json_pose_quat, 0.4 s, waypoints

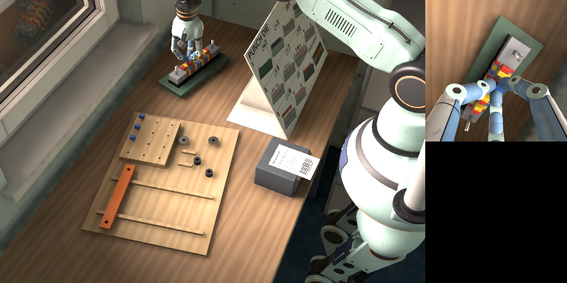R 640 -174 95, -1 0 -100, 96 -27 -1, 6, tips 0 -9 146, 11 6 146, -10 5 147. Base. Camera 85 963 1149, 25 -61 -75, -92 -40 1
{"arm": {"position": [0.640, -0.174, 0.095], "rotation": [0.004, -0.798, -0.603, 0.002], "gripper": 0.006, "thumb": [0.000, -0.009, 0.146], "index": [0.011, 0.006, 0.146], "middle": [-0.010, 0.005, 0.147]}, "base": [0.000, 0.000, 0.000]}

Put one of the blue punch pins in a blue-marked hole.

{"arm": {"position": [0.641, -0.175, 0.092], "gripper": 0.000, "thumb": [0.000, -0.005, 0.144], "index": [0.003, 0.003, 0.142], "middle": [-0.001, 0.002, 0.143]}}
